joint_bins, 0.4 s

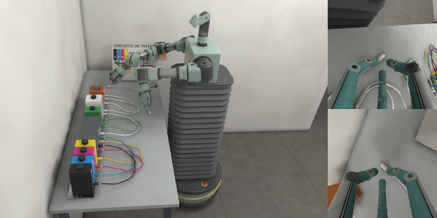R joints 49 52 -60 97 57 -67 -117, 624 -338 59, 64 2 -77, -77 -3 -64, 24, tips 0 -20 146, 17 10 147, -17 10 147. L joints 82 -10 -115 80 146 -129 67, 364 16 54, -21 61 -76, -24 72 64, 24, tips 0 20 147, 17 -10 147, -17 -10 146. Torso joints 430. Base. Camera 474 1721 1181, -11 -82 -56, -99 10 4

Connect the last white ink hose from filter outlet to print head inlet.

120 118 125 106 114 149 118 42 128 128 128 128 128 128 128 128 128 112 129 124 125 107 132 121 42 128 128 128 128 128 128 128 128 128 128 128 128 128
